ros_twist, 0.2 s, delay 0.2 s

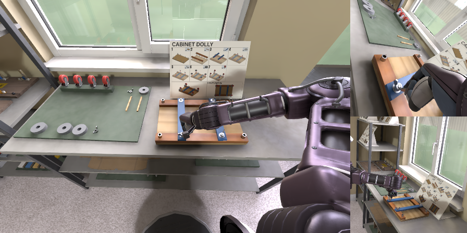R 449 -151 72, 0 1 -100, 97 25 1, 0, tips 18 37 68, 14 43 105, 5 37 62, -8 34 56, -19 33 50. Base. Head -15 49. Camera 127 -22 558, 63 -17 -75, -26 -97 0

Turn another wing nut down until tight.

twist: {linear: {x: 0.000, y: 0.000, z: 0.000}, angular: {x: 0.00, y: 0.00, z: 0.00}}
gripper: {position: 0.000}
thumb: {thumb_x: 0.000, thumb_y: 0.000, thumb_z: 0.000}
index: {index_x: 0.000, index_y: -0.004, index_z: -0.005}
middle: {middle_x: 0.000, middle_y: 0.000, middle_z: 0.000}
ring: {ring_x: 0.000, ring_y: 0.000, ring_z: 0.000}
little: {little_x: 0.000, little_y: 0.000, little_z: 0.000}
cmd_vel: {linear: {x: 0.000, y: 0.000}, angular: {z: 0.00}}
head: {pan: 0.00, tilt: 0.00}
